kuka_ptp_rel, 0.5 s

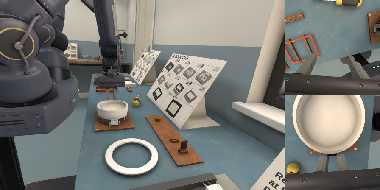R joints -39 52 -3 119 -32 26 158, 318 10 46, 0 0 -100, -100 0 0, 18. L joints -20 6 -13 128 -25 51 2, 319 210 195, 0 0 -100, -37 -93 0, 74. Torso joints 531. Base. Camera 263 -646 293, 27 91 -31, 96 -27 6

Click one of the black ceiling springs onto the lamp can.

R: PTP_REL {A1 0.04, A2 0.04, A3 0.16, A4 -0.23, A5 0.11, A6 0.61, A7 -0.11}
R: GRIP(28.9)
